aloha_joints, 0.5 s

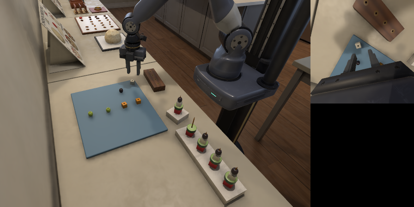R joints 26 41 95 1 45 -77, 447 -188 95, 0 1 -100, -77 64 1, 37. Torso joints 530. Base. Camera 714 554 590, -35 -66 -66, -90 43 5
[0.457, 0.716, 1.649, 0.016, 0.778, -1.348, 0.34, 0.530, 0.000, 0.000, 0.000]

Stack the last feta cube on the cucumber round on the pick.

[0.489, 0.861, 1.617, 0.010, 0.663, -1.376, 0.34, 0.530, 0.000, 0.000, 0.000]
